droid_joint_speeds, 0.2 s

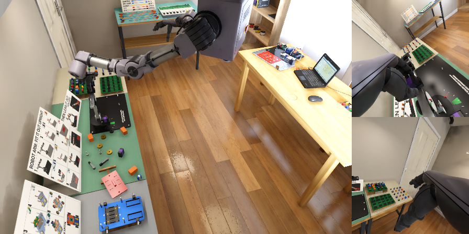R joints -8 14 136 10 -64 29, 473 -277 1246, 43 27 -86, 90 -22 38, 96, tips 15 -12 123, 26 105 124, 5 106 125, -16 106 122, -40 102 103. L joints 50 6 43 37 -72 -59, 683 239 1099, 0 -3 -100, -64 77 -3, 34, tips 15 -23 124, 23 -72 125, 5 -72 125, -11 -40 63, -27 -38 57. Torso joints 795. Base. Camera -249 1075 1947, 30 -66 -69, -91 -42 0

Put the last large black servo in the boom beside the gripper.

[0.00, 0.00, 0.00, 0.00, 0.00, 0.00, 0.00, 0.000, 0.000, 0.000, 0.000, 0.000, 0.000, 0.000, 0.000, 0.000, 0.000, 0.000, 0.000, 0.000, 0.000, 0.000, -0.02, 0.00, 0.08, -0.01, -0.05, 0.04, 0.65, 0.000, 0.000, 0.000, 0.000, 0.000, 0.000, 0.000, 0.000, 0.000, 0.002, -0.003, 0.009, 0.000, 0.000, 0.000, 0.000, 0.000, 0.000, 0.00]
